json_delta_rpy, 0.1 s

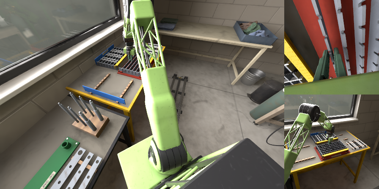R 928 -178 29, 0 0 -100, -75 -66 0, 14. Base. Camera 9 159 627, 58 -30 -76, -46 -89 0

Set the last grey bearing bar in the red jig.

{"arm": {"position": {"x": 0.1, "y": 0.0, "z": 1.7}, "grip": 0.16}}
